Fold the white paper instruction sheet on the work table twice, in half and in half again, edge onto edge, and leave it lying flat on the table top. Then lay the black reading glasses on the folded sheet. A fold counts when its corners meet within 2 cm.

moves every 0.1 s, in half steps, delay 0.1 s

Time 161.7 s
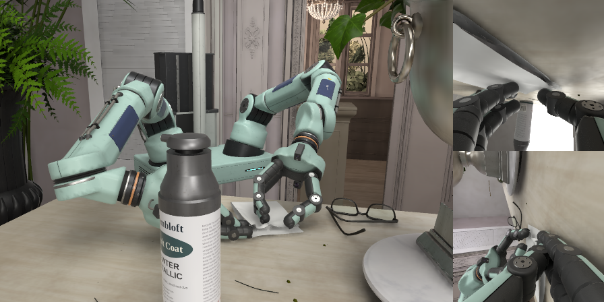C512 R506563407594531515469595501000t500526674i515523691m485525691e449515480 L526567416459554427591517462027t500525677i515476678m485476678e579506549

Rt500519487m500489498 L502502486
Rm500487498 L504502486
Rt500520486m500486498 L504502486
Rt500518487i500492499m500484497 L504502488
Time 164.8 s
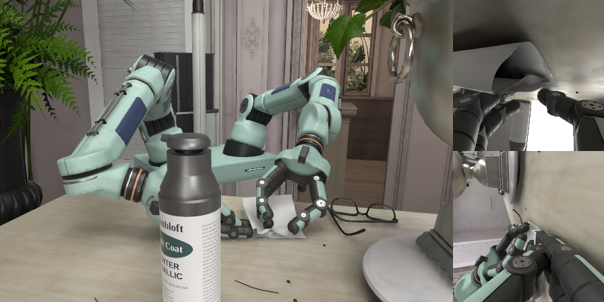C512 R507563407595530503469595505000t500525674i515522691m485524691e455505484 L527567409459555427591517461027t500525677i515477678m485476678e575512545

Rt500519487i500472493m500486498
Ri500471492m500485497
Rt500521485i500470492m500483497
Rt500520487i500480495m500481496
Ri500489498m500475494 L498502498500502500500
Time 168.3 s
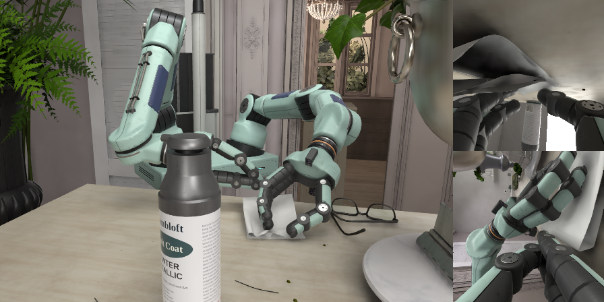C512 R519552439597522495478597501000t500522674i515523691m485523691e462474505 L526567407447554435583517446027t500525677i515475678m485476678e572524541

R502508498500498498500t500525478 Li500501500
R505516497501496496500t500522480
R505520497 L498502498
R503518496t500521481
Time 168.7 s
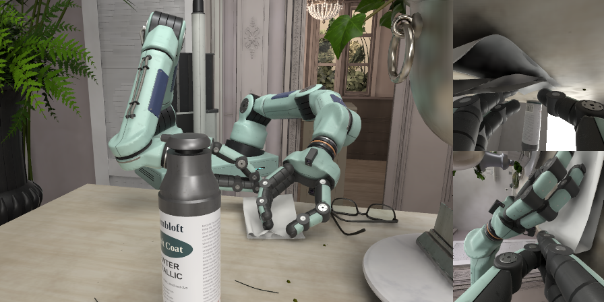C512 R520555439598521497479598501000t500521673i515523691m485523691e462477502 L526567407447554435583517446027t500525677i515476678m485476678e572524541

R500516498500500498500t500523481m500492499
R498518498t500523483i500495499m500491499
R498518498500500498500t500524483
R500514500t500524484i500494499m500490499 Li500499500
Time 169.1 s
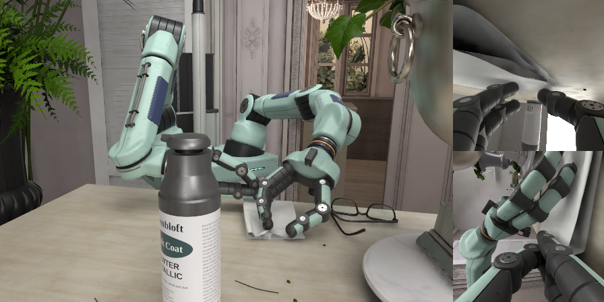C512 R520559439598519497481598501000t500522674i515523691m485523691e462479500 L526567407447554435583517446027t500525677i515476678m485476678e572524541

Rt500526482i500492499
Rt500526481i500490498
Rt500525482i500488498
Rt500524483i500486498m500487498
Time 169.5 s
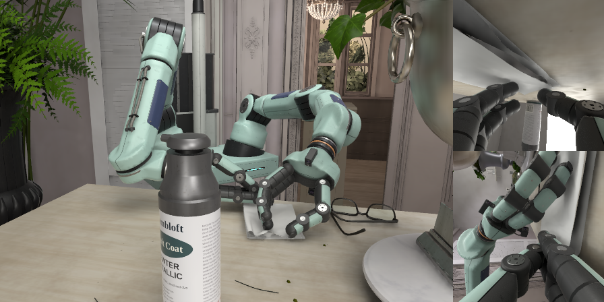C512 R520560439598519497481598501000t500524675i515525691m485525691e462480499 L526567407447554435583517446027t500525677i515476678m485476678e572524541

Rt500523483i500484497
R500506498i500483496m500486498
R500512498t500523484i500482495m500485497
R500516498i500482495
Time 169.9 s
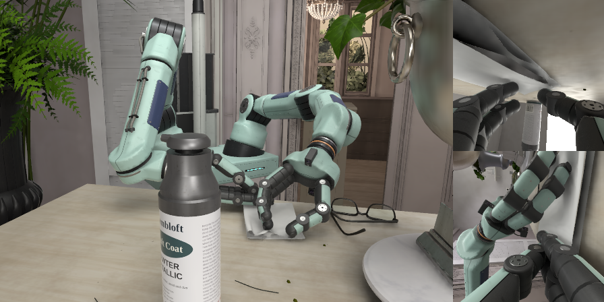C512 R520561438598519497481598501000t500525675i515521690m485526692e462481499 L526567407447554435583517446027t500525677i515476678m485476678e572524541

R500516498i500483495
R500516500t500520486i500482494e509512493
R500516500t500523483i500479494
R500516500t500525482i500479494
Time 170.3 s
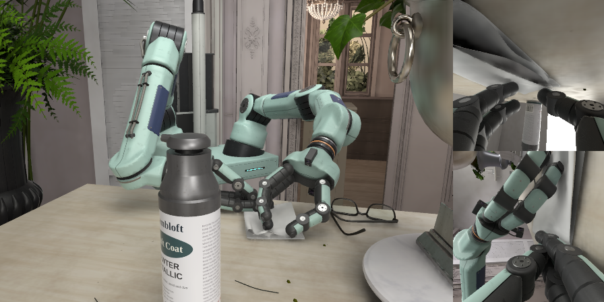C512 R520563438598519497481598500000t500525675i515519689m485527691e463483498 L526567407447554435583517446027t500525677i515476678m485476678e572524541

Rt500529478i500478494
Rt500530477i500478494
Rt500534473i500477494
Rt500535472i500476493
R500504500500500500500t500538467i500475493
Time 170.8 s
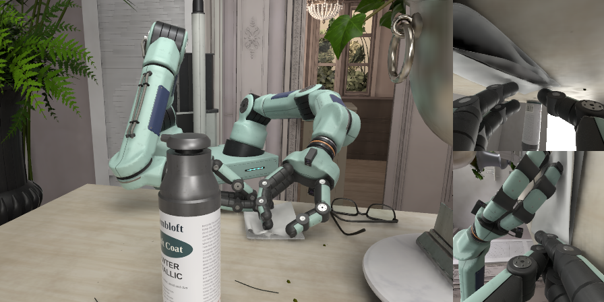C512 R520563438598519497481598500000t500525674i515519690m485526691e463483498 L526567407447554435583517446027t500525677i515476678m485476678e572524541

R502488500500500502500t500539466i500475494
R506476501501500504500t500542461i500474493
R514466502499500506500t500534472i500471492 Li500501501
R527470506499500506500t500522484i500486498
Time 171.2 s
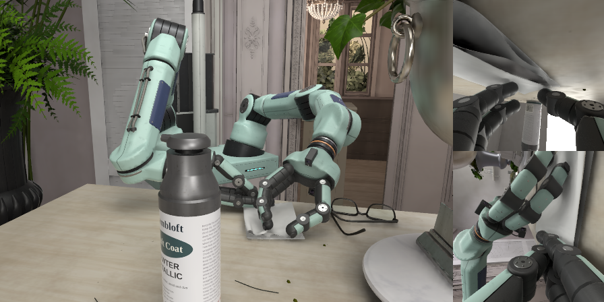C512 R521559438598522497478598501000t500526674i515521690m485529692e464479501 L526567407447554435583517446027t500525677i515475678m485476678e572524541

R539480508499498504500t500519486i500493499 Li500501500
R540492506502496502500t500521486i500494499
R530502503t500520486i500494499
R518512501i500495500m500484496
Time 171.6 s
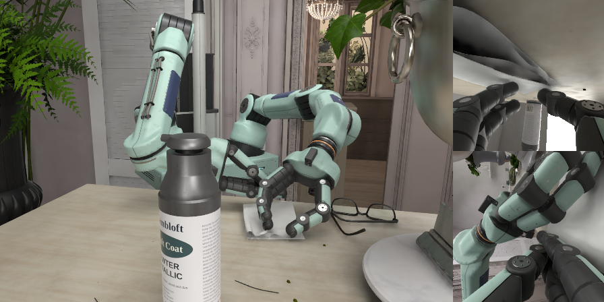C512 R528557440597524499476597501000t500525675i515522691m485528692e468477503 L526567407447554435583517446027t500525677i515476678m485476678e572524541

R510518500t500519487m500485496
R504522501t500520486i500494500
R500524502t500518488i500491499m500488497
R498524502i500488498m500485497
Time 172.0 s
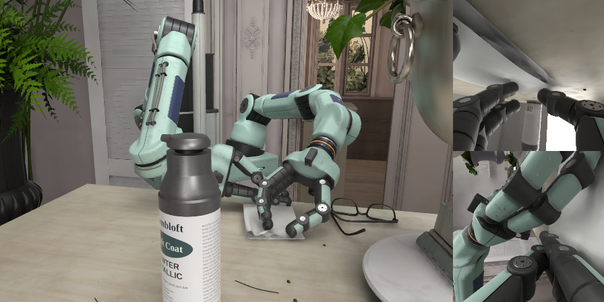C512 R530562440597524499476597501000t500526674i515527692m485524690e469480502 L526567407447554435583517446027t500525677i515476678m485476678e572524541

R498526500t500519486i500485498
R500520498t500517488i500485498m500488498
R500516498t500519487i500486498m500486498
Rt500521485i500483497
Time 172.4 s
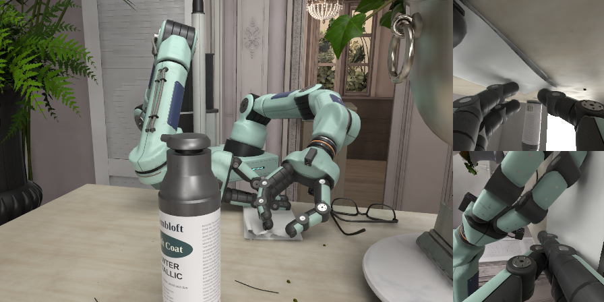C512 R529563440597524499476597500000t500525675i515523691m485522690e469482501 L526567407447554435583517446027t500525677i515476678m485476678e572524541

Rt500520486i500482496
Rt500522485i500481495m500489498
R502502498t500520486i500480495
R502486498t500522485i500479494
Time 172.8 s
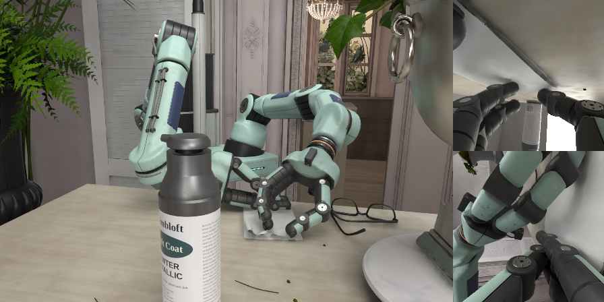C512 R529563440597524499476597501000t500525674i515522690m485523691e469481501 L526567407447554435583517446027t500525677i515476678m485476678e572524541

R494478501500500500500t500519487m500489498e500484512
R481474503t500519487i500477494m500488498
R473484504t500520486i500489498
R469500503t500518488i500493499
